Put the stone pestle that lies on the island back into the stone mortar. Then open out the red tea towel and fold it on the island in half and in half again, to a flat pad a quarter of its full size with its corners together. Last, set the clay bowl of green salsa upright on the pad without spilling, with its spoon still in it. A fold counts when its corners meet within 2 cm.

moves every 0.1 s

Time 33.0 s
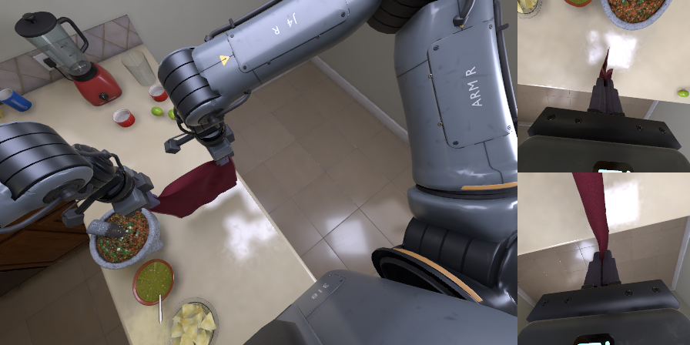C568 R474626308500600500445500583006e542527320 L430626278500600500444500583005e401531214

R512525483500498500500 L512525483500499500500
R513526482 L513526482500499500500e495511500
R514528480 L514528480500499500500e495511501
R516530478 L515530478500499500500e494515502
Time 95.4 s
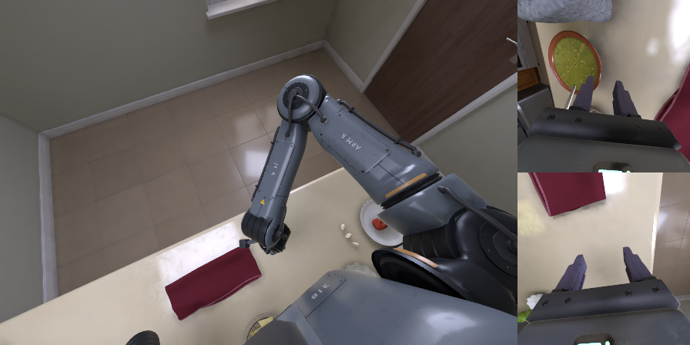C568 R512685260500600500460500592068e527581323 L458689163513592462470540587037e390595156

R515495534 L505499494
R511496524e535495514
R505499512
R502500504500500500503 L500500500
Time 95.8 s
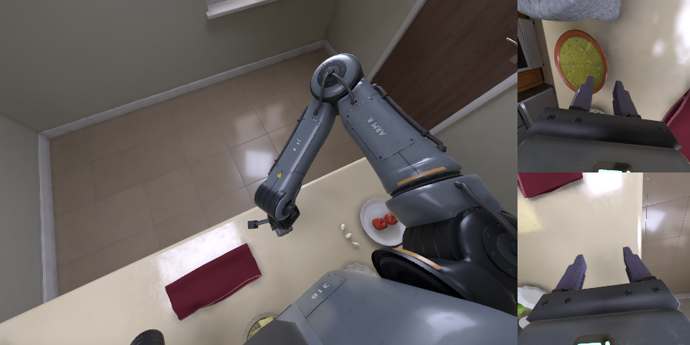C568 R517683271500600500460500592068e543577330 L459689161513591460471542586037e390596157

hold
hold
hold
hold
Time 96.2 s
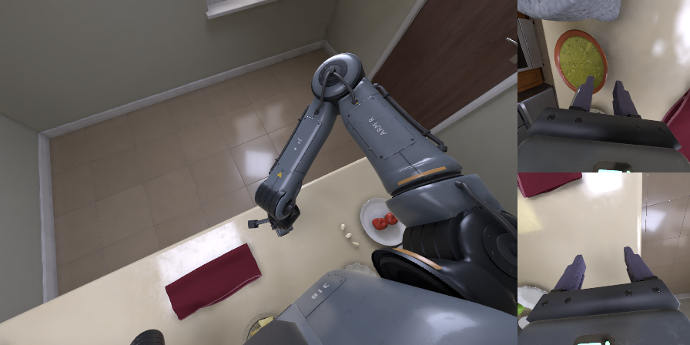C568 R517683271500600500460500592071e543577331 L459689161513591460471542586037e391596157

hold
hold
L501506497
L502512494
L502517492
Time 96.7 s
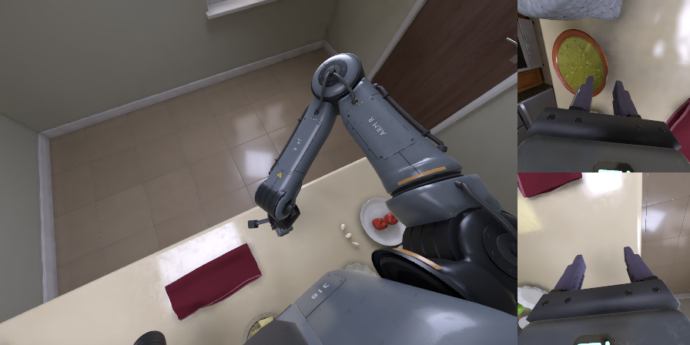C568 R517683271500600500460500592071e543577330 L460692160513591460471542586037e391597156

L502519492
L502518492
L502516493
L502515494
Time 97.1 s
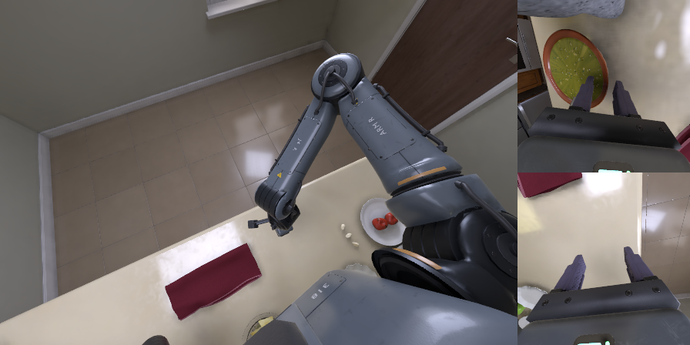C568 R516683271500600500460500592071e543577330 L460700156513591460471542586037e393600155

L503514494
L502511495
L501507497
L500503498
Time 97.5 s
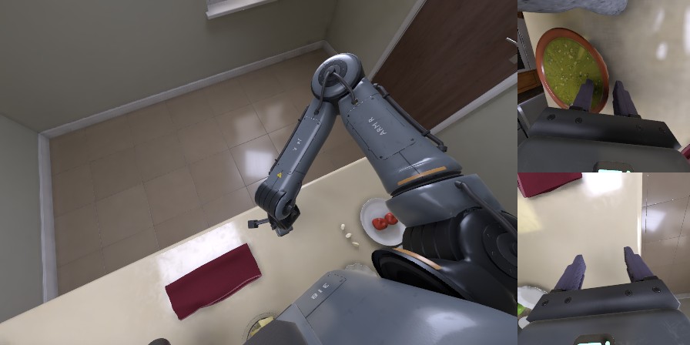C568 R516683271500600500460500592071e543577330 L461704154513591460471542586037e394602154

hold
L500500500
hold
hold
hold
L500500500500500500463
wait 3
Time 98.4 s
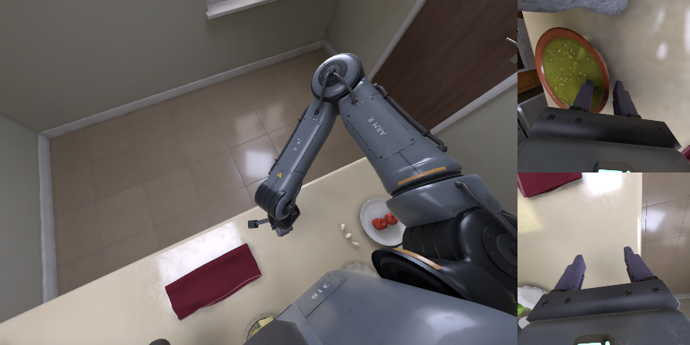C568 R517683271500600500460500592071e543577330 L461704154513591460471542586037e394602154

hold
hold
hold
hold
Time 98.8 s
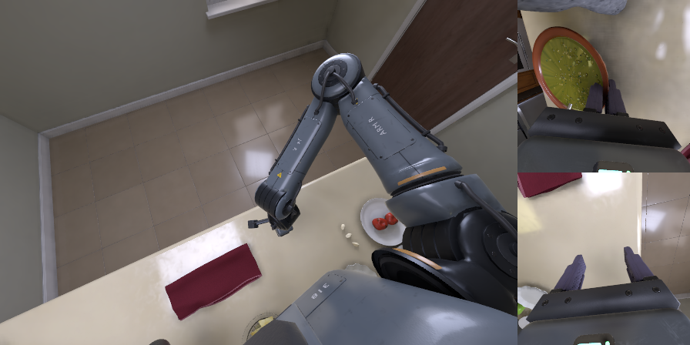C568 R517683271500600500460500592071e543577330 L461705154513591461470542586012e394602154

L500499499
L500498499
L501495500
L501492501
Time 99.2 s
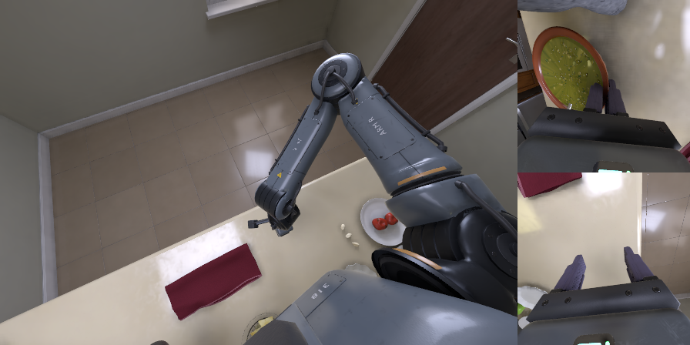C568 R517683271500600500460500592071e543577330 L461704154513591461470541586012e394601153

L501490502
L501489503
L502487505
L503487506
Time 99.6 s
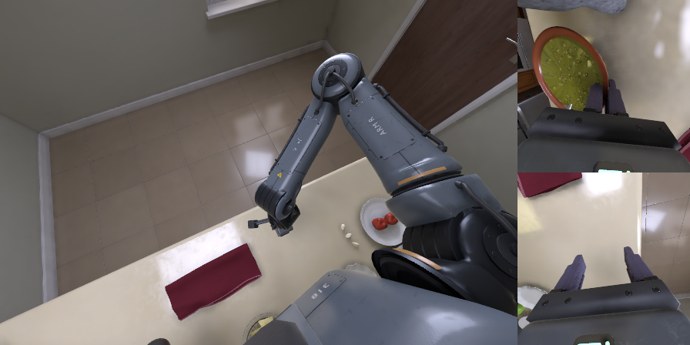C568 R517683271500600500460500592071e543577330 L462700156513591461470541586012e393601154

L502491505
L502494503
L501496501
L500497500498500499500
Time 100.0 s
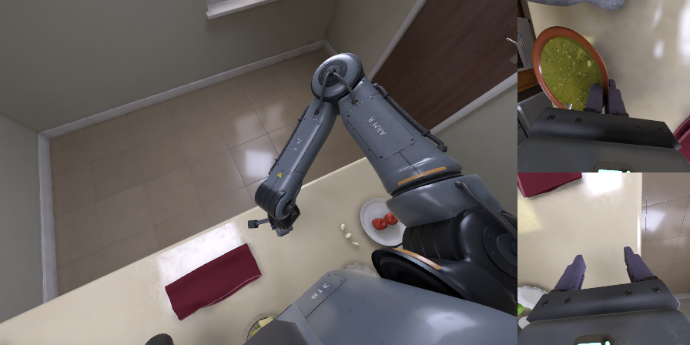C568 R517683271500600500460500592071e543577330 L463697158513591461470541586012e393601156

hold
L500498500498500499500
hold
L500499499498500499500
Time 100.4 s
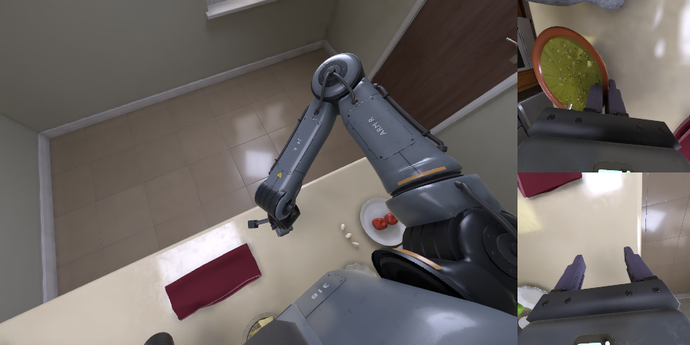C568 R517683271500600500460500592071e543577330 L463697158513591461471542586012e393602156

hold
L500498499
L499497501
L498497503e498500507
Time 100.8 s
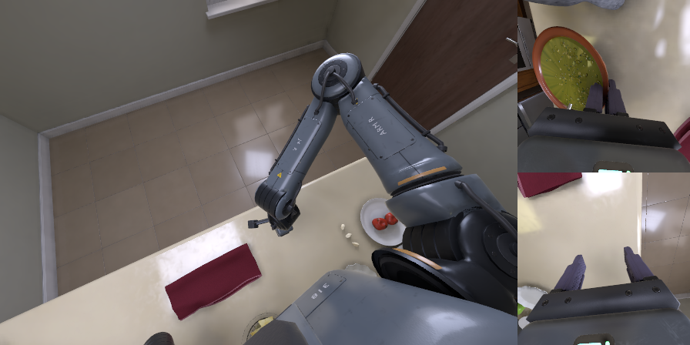C568 R517683271500600500460500592071e543577330 L463697158514591460471542586012e393602157

L497497506e498500509
L496497510e498501511
L494496516e497501514
L492496520e497501516
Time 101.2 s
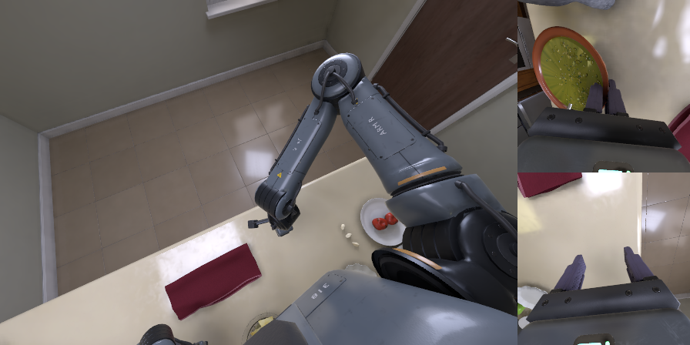C568 R517683271500600500460500592071e543577330 L461697163514591460471542586012e392601160

L491495523e497500518
L491495525e497500519
L490496526e497500520
L490497528e496497526
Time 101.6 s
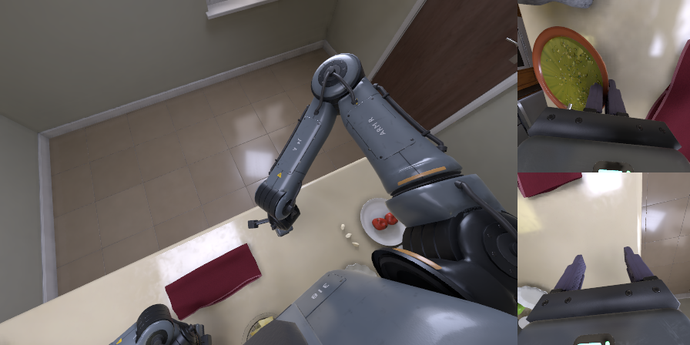C568 R517683271500600500460500592071e543577330 L457695174514591460471542586012e391601168

L491496529e495493531
L491496531e495490534
L491496532e497490534
L492497532e498489535
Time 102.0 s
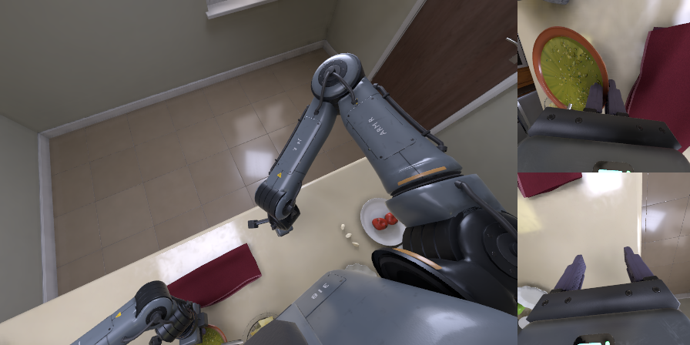C568 R517683271500600500460500592071e543577330 L453695188514591460471542586012e389598182

L494497532e500490534
L495497533e502494529
L496497532e504497526
L499498531e505493530
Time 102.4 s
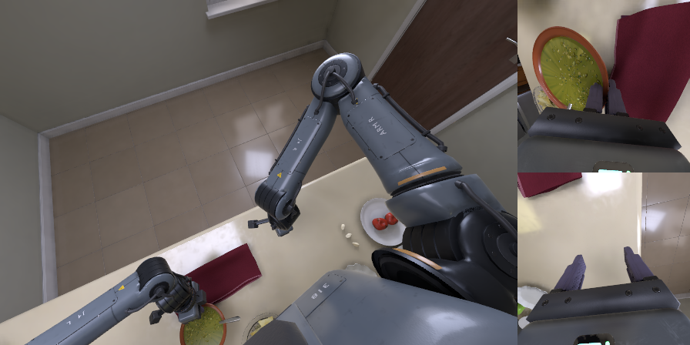C568 R517683271500600500460500592071e543577330 L451694202514591460471542586012e389595194

L500499531e507491534
L501499531e508495530
L502498530e508499524
L503498530e509500523
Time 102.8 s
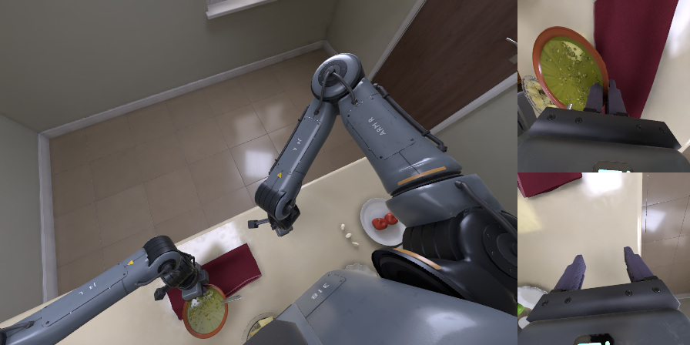C568 R517683271500600500460500592071e543577330 L451694216514591460471542586012e392593207

L503500528e510501522
L503501526e510501520
L502502523e510501518
L502503519e509502515
